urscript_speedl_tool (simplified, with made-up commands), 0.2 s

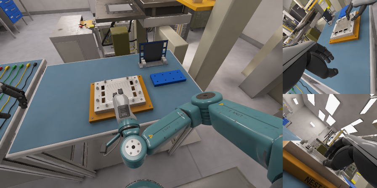R -88 379 287, -19 65 74, -15 -76 63, 9, tips 15 34 124, 23 57 124, 6 58 124. L -397 308 196, 2 100 3, -52 4 -85, 29, tips 15 -25 124, 23 -69 125, 6 -69 126. Base. Head -14 50. Camera 445, 0 76 64, 100 0 0

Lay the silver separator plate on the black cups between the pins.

right: speedl(in_tool([0.003, -0.004, -0.035, 0.24, 0.03, 0.02]), a=5)
right: rq_move(216)
right: set_thumb([0.000, -0.008, 0.003])
right: set_index([0.000, 0.000, 0.000])
right: set_middle([0.000, 0.000, 0.000])
left: speedl(in_tool([0.000, 0.000, 0.000, 0.00, 0.00, 0.00]), a=5)
left: rq_move(177)
left: set_thumb([0.000, 0.000, 0.000])
left: set_index([0.000, 0.000, 0.000])
left: set_middle([0.000, 0.000, 0.000])
set_base([0.000, 0.000, 0.00])
set_head([0.00, 0.00])
